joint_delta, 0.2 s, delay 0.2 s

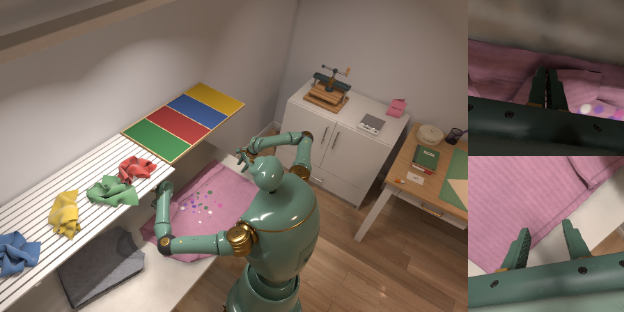R joints 102 72 -86 131 107 -87 21, 468 -255 883, 28 20 -94, 88 -45 17, 46. L joints 84 40 -67 90 101 -111 85, 621 240 832, 21 1 -98, 7 -100 0, 4. Torso joints 200. Base. Camera -256 883 2302, 40 -59 -70, -78 -63 8

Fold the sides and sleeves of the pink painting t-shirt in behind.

R500501500500500501498500 L511452510404476516436498 B472495505
